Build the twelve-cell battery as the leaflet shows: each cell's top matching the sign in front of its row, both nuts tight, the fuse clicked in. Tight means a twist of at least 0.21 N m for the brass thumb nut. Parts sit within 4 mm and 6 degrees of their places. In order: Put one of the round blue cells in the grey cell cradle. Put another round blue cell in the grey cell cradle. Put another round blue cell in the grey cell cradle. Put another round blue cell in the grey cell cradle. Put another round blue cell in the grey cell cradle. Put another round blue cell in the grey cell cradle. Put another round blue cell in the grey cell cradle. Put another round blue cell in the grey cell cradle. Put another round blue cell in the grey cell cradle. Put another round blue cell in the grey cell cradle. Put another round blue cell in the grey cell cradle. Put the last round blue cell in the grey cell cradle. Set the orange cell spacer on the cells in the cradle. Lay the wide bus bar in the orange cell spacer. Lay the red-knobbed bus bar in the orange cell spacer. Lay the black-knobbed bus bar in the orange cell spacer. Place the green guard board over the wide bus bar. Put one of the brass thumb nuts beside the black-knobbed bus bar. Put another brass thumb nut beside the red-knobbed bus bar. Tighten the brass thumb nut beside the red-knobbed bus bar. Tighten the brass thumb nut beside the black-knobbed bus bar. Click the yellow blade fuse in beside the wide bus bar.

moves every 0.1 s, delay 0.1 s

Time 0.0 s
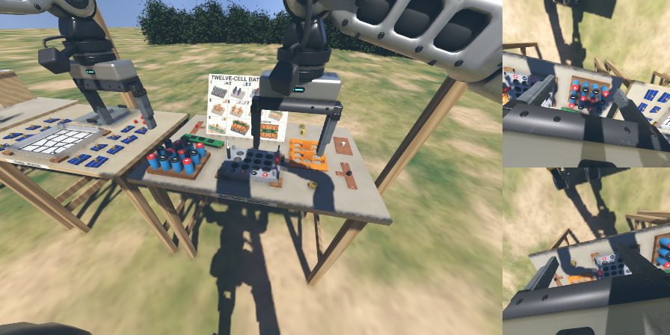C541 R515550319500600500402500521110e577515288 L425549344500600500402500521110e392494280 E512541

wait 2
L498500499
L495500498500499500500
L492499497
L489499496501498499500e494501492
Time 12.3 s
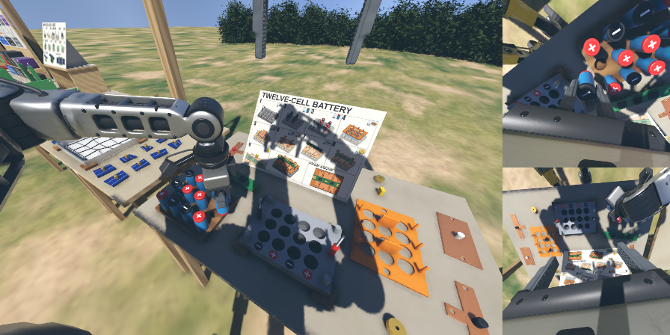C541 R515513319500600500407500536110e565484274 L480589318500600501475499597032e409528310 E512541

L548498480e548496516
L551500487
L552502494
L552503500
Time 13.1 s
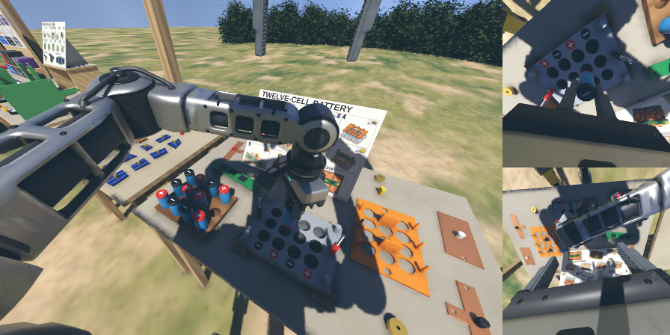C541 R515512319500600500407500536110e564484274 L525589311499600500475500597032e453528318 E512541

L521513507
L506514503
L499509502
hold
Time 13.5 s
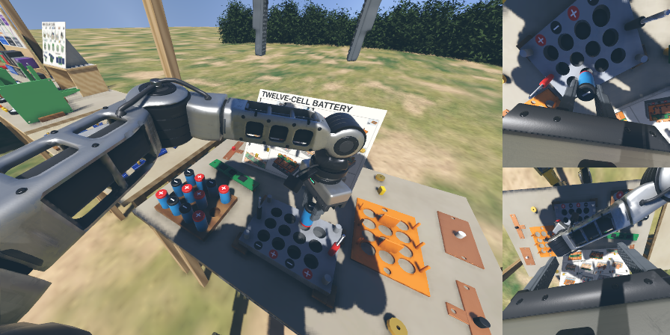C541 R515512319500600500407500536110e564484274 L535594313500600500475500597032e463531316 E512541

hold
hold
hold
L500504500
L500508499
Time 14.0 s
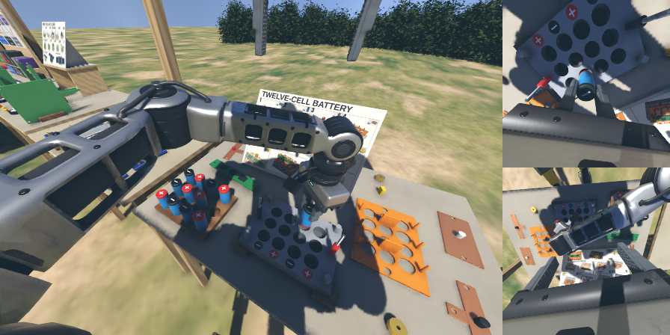C541 R515512319500600500407500536110e564484274 L535595313500600500475500597032e463531316 E512541

L500513499
L500515500
L500513500
L500510500
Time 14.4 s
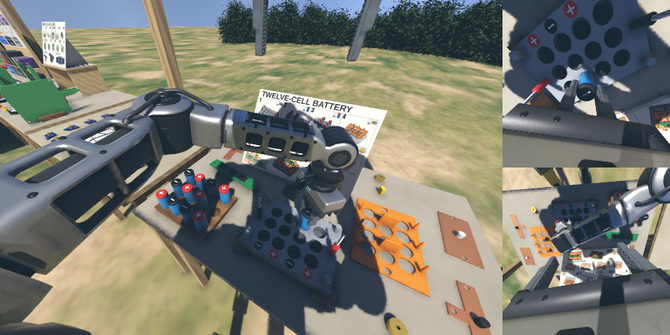C541 R515512319500600500407500536110e564484274 L535600313500600500475500597032e463534316 E512541

L500506500
hold
hold
L500501500499500500518
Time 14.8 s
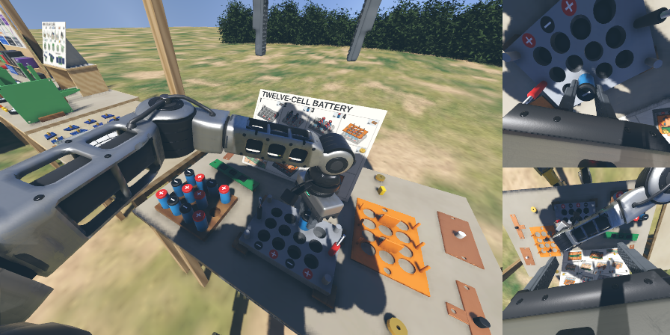C541 R515512319500600500407500536110e565484274 L535603313500600500475500597032e464536316 E512541

hold
hold
hold
L500498500
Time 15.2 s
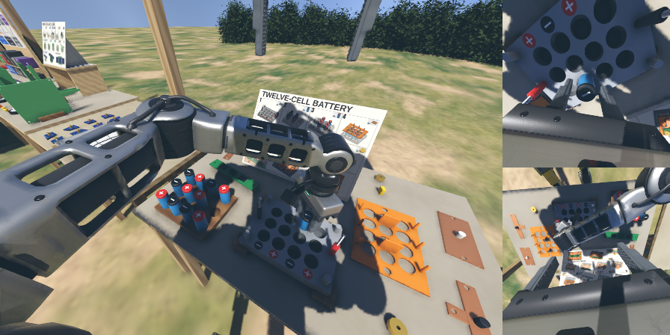C541 R515512319500600500407500536110e564484274 L535604313500600500475500597050e464536316 E512541

L500491500
L498482502
L490477511501500500500
L481477522e481483504
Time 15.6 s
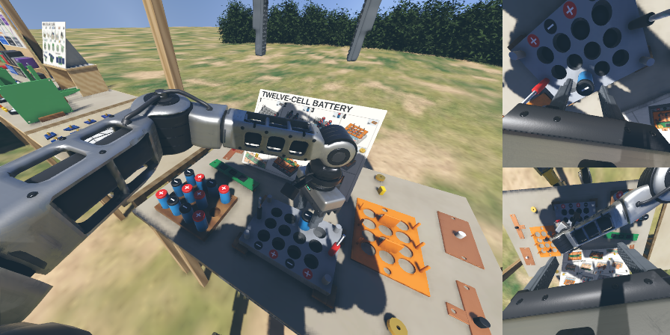C541 R515512319500600500407500536110e564484274 L534598314500600500475500597050e463534316 E512541

L471485531
L463494535
L457498532
L454497526
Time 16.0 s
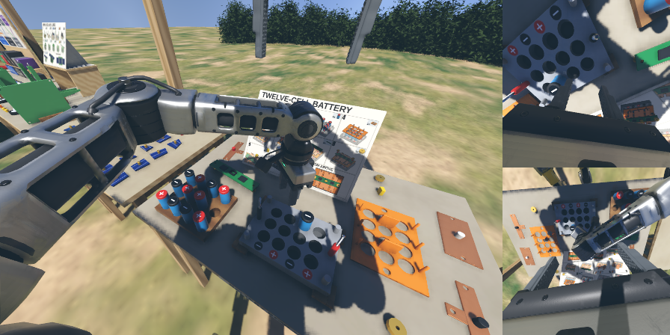C541 R515512319500600500407500536110e565484274 L520593328500600500475500597050e451530318 E512541

L451497520e456497498
L448496516e455496495
L447497514e453497491
L448497513e457499489
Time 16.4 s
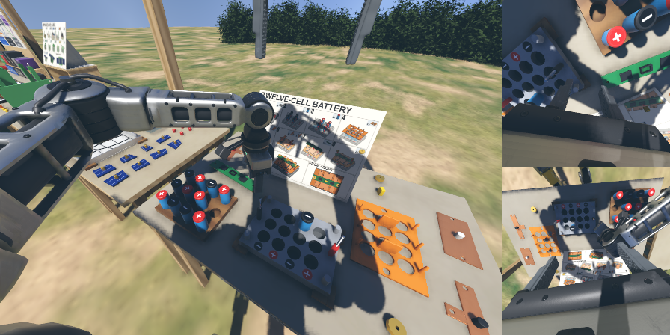C541 R515512319500600500407500536110e565484274 L498592337500600500475500597050e431530317 E512541

L448496513499500500500e458499486
L449496513e461497484
L452499512
L459502511
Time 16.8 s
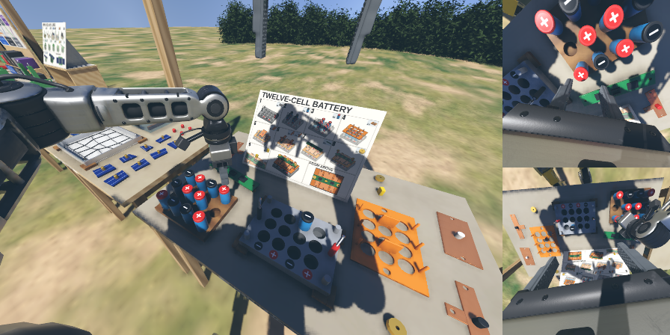C541 R515512319500600500407500536110e565484274 L477590342501600500475500597050e412529311 E512541

L476508506
L493512502
L500509500
hold
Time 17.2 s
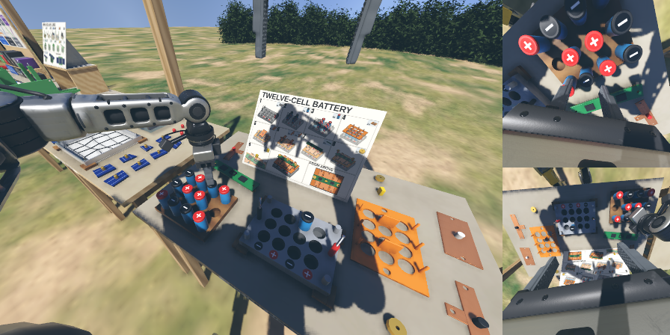C541 R515512319500600500407500536110e565484274 L466594345501600499475501597050e404531307 E512541

hold
L500500500
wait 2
L500506500
L500512500
L500519500
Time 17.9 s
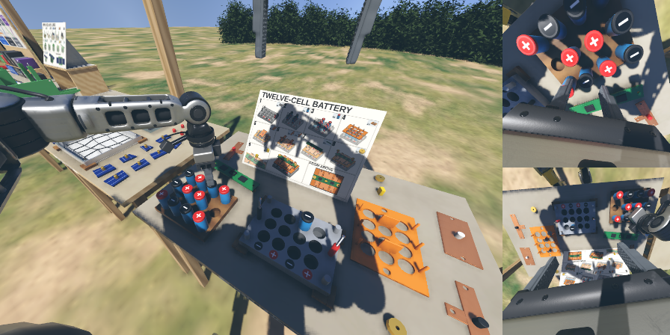C541 R515512319500600500407500536110e565484274 L466595345500600500475500597050e405532307 E512541

L500523500
L500519500
L500512500
hold
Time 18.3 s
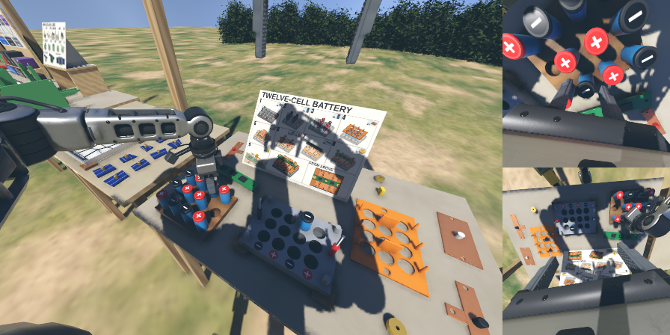C541 R515512319500600500407500536110e565484274 L466604345500600499475501597050e405535308 E512541

L500501500
L500500500500500500471
hold
hold
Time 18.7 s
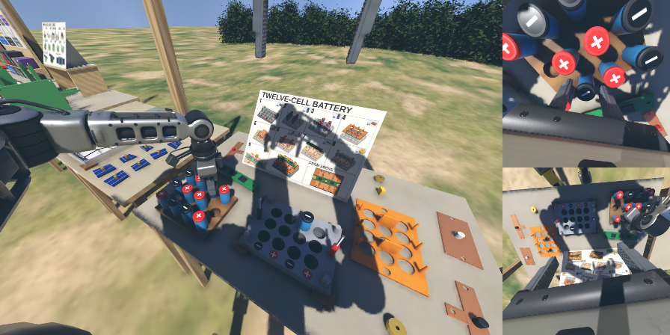C541 R515512319500600500407500536110e565484274 L466605345500600500475501597050e405536308 E512541

hold
L500499500
L500492500
L500481500
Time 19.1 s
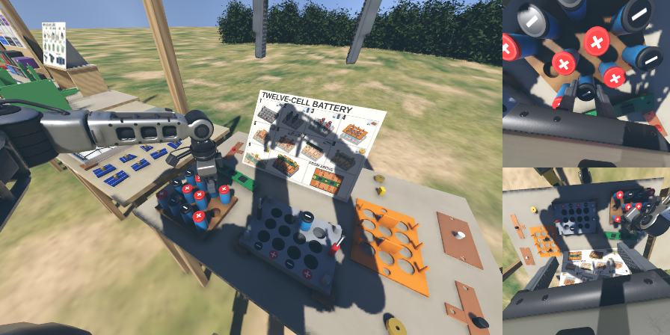C541 R515512319500600500407500536110e565484274 L466605345500600499475501597032e405536308 E512541

L501467499e499484499
L502455498e498480498
L505449494e500477498
L510452487
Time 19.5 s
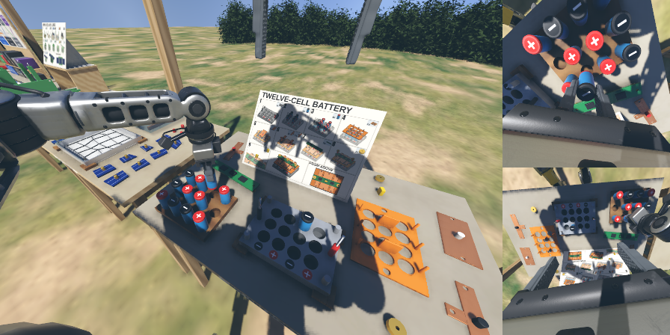C541 R515512319500600500407500536110e565484274 L467589344500600500475500597032e404530307 E512541

L519463477
L527476469
L531493464
L532508462
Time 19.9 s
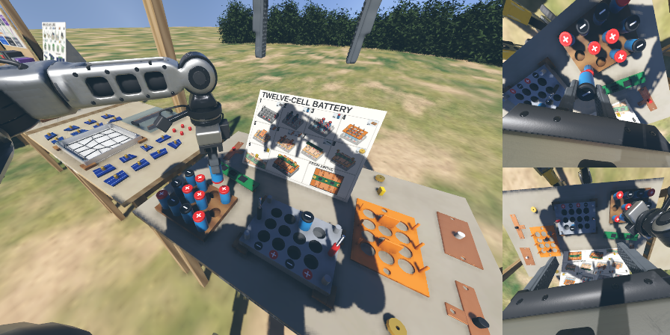C541 R515512319500600500407500536110e565484274 L476574333500600500475500597032e407523308 E512541

L531518462
L531522464e524502511
L535523467
L539521471
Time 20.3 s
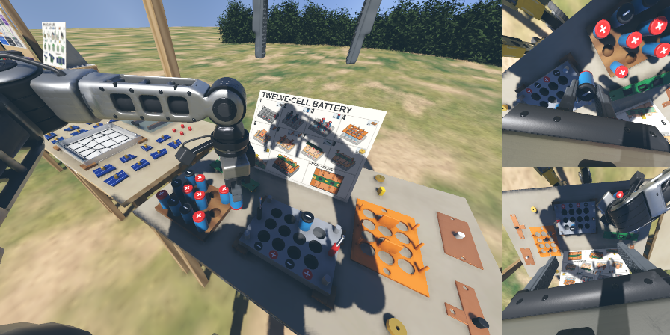C541 R515512319500600500407500536110e565484274 L490583316500600500475500597032e416523312 E512541

L543517476
L546513481
L549509486
L550506491
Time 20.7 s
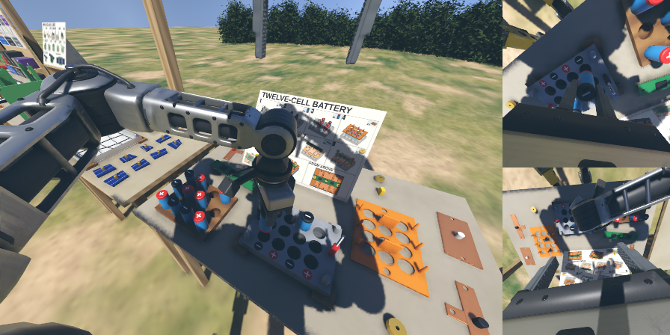C541 R515512319500600500407500536110e565484274 L510590306500600499475501597032e436526318 E512541

L547506496e546503498
L540507498e541502495
L524510499
L508511501
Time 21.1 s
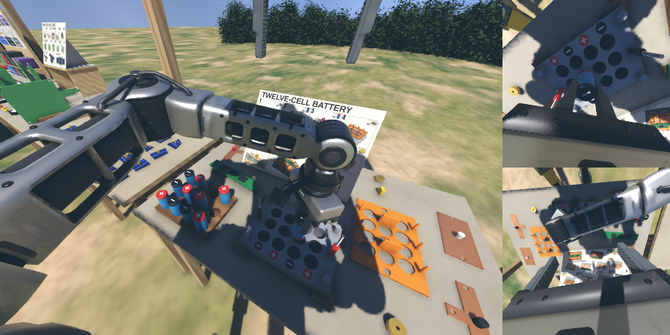C541 R515512319500600500407500536110e565484274 L529593304500600499475500597032e457528317 E512541

L500507502
hold
hold
hold
L500499500
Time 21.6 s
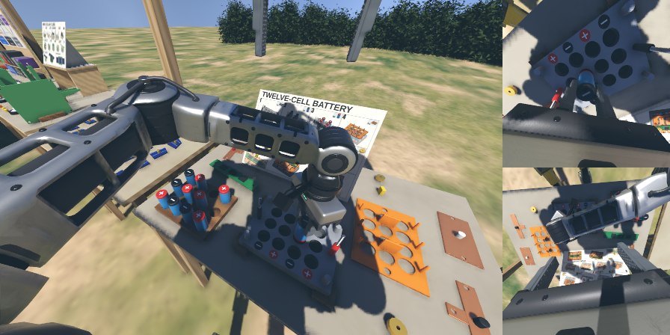C541 R515512319500600500407500536110e565484274 L529596304500600500475500597032e459530317 E512541

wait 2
L500504500
L500509500
L500513499
L500515500
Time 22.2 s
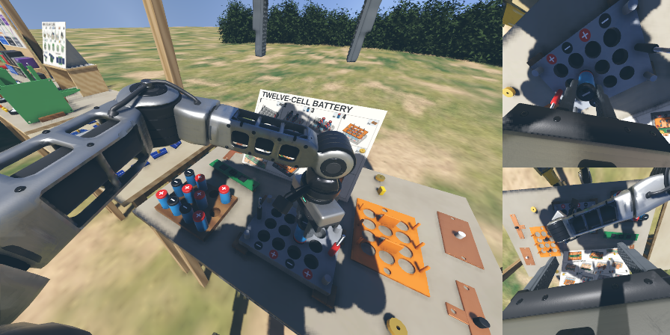C541 R515512319500600500407500536110e565484274 L529598304500600499475501597032e459531317 E512541

L500513500
L500510500
L500506500
hold
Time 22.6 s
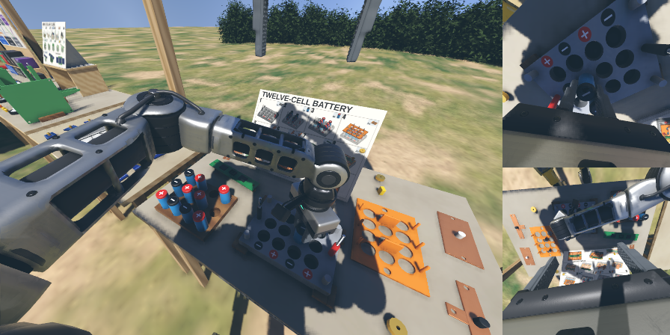C541 R515512319500600500407500536110e565484274 L529604304500600500475500597032e459534317 E512541

hold
hold
L500500500
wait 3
L500500500500500500518
hold
hold
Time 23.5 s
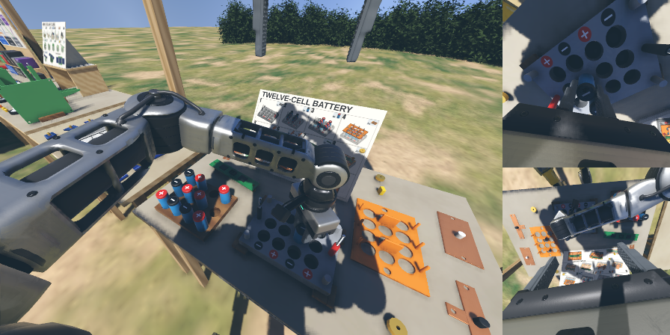C541 R515512319500600500407500536110e565484274 L529604304500600500475500597032e460534317 E512541

hold
L500497500
L500490500
L497481499
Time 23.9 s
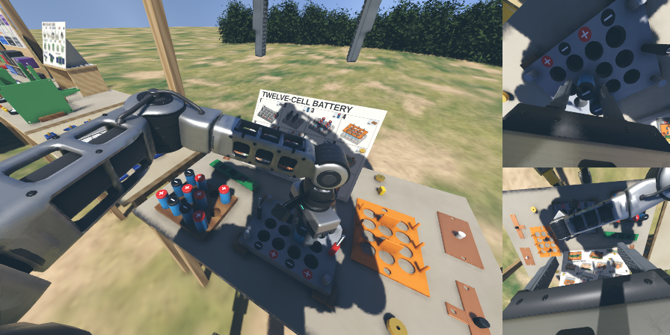C541 R515512319500600500407500536110e565484274 L529603304500600500475500597050e460534317 E512541

L490470499
L479468498
L464481496
L453493496e455492502
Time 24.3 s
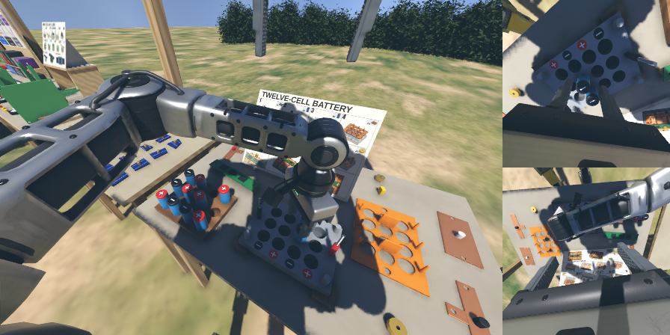C541 R515512319500600500407500536110e565484274 L525592304500600500475500597050e454528317 E512541

L449498498e450494499
L449499500
L449499503
L449500507
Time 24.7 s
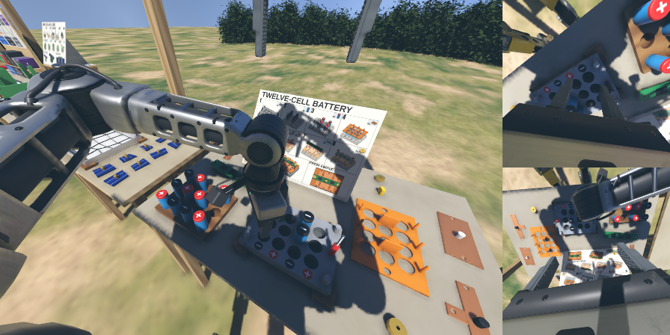C541 R515512319500600500407500536110e565484274 L500590303501600500475500597050e432526317 E512541

L450500511
L451500514500500501500
L452499518e452499474
L453499520
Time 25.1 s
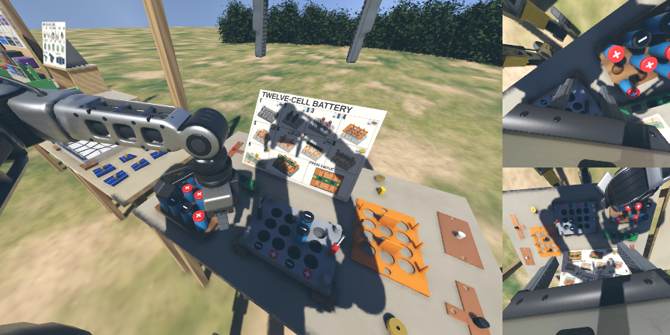C541 R515512319500600500407500536110e565484274 L478589308500600500475500597050e409527309 E512541

L454500521
L456501522
L460504520
L469507515
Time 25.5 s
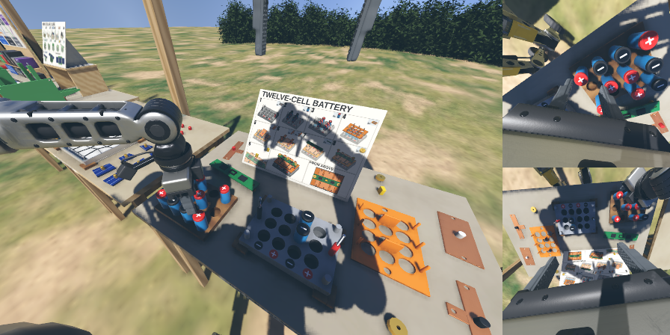C541 R515512319500600500407500536110e565484274 L458589318500600500475500597050e391529297 E512541

L484510508
L496510503
L500506501
hold
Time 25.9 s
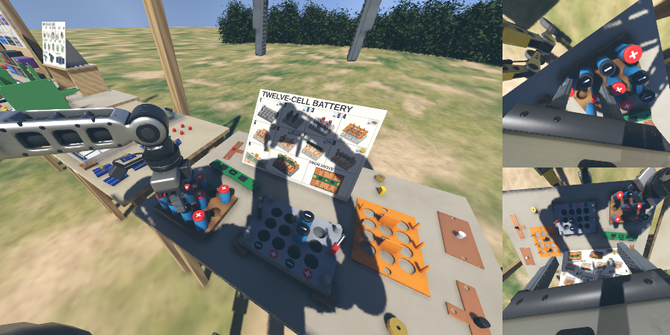C541 R515512319500600500407500536110e564484274 L452593321500600500475500597050e386531291 E512541

hold
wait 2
L500505500
L500512500
L500519500
